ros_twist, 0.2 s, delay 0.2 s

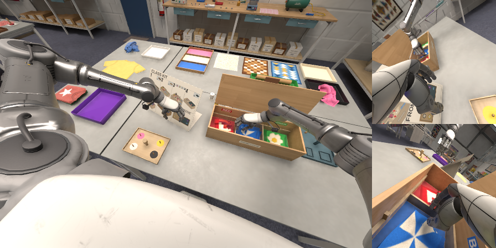R 669 -159 60, 0 13 -99, -3 99 13, 20, tips 15 32 134, 25 69 136, 6 68 135, -12 69 131. L 520 252 164, 0 0 -100, -26 97 0, 65, tips 12 -10 134, 25 -92 135, 6 -91 135, -11 -93 132. Base. Head 20 54. Camera 125 26 743, 54 20 -82, 34 -94 0

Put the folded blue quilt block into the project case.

right_twist: {linear: {x: 0.001, y: -0.002, z: 0.072}, angular: {x: -0.15, y: -0.02, z: 0.00}}
right_gripper: {position: 0.021}
right_thumb: {thumb_x: 0.000, thumb_y: 0.000, thumb_z: 0.000}
right_index: {index_x: 0.000, index_y: 0.000, index_z: 0.000}
right_middle: {middle_x: 0.000, middle_y: 0.000, middle_z: 0.000}
right_ring: {ring_x: 0.000, ring_y: 0.000, ring_z: 0.000}
left_twist: {linear: {x: 0.000, y: 0.000, z: 0.000}, angular: {x: 0.00, y: 0.00, z: 0.00}}
left_gripper: {position: 0.066}
left_thumb: {thumb_x: 0.000, thumb_y: 0.000, thumb_z: 0.000}
left_index: {index_x: 0.000, index_y: 0.000, index_z: 0.000}
left_middle: {middle_x: 0.000, middle_y: 0.000, middle_z: 0.000}
left_ring: {ring_x: 0.000, ring_y: 0.000, ring_z: 0.000}
cmd_vel: {linear: {x: 0.000, y: 0.000}, angular: {z: 0.00}}
head: {pan: 0.00, tilt: 0.00}
